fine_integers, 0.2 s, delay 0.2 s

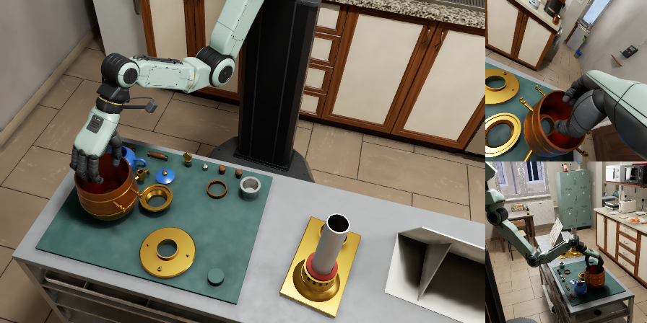R 703 -234 179, 6 -1 -100, 98 -21 6, 46, tips 20 22 149, 27 88 150, 5 88 149, -16 90 146. Base. Camera 1274 298 1093, -61 -18 -77, -33 94 4
70306,-23436,17922,24055,19499,621,4650,1970,2237,14865,2686,8775,14981,517,8818,14949,-1576,8964,14560,0,0,0

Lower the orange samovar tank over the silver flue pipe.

70226,-23397,17080,24056,19520,598,4577,1901,2383,14905,2685,8847,15050,518,8861,15017,-1579,8928,14557,5,0,5
